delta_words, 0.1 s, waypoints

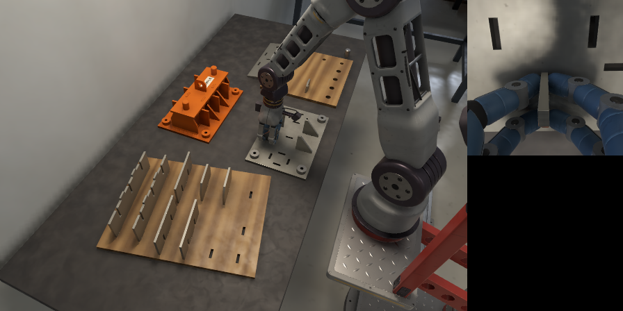R 115 815 792, 0 100 1, -40 1 -92, 1, tips 18 -9 146, 18 9 146, -18 8 146, -18 -9 146. Base. Camera 840, 0 75 66, 100 0 0

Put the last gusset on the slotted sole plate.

R up 1 tipaway 0 open 3t500498500i500500500m500502500r500498500 B500500500
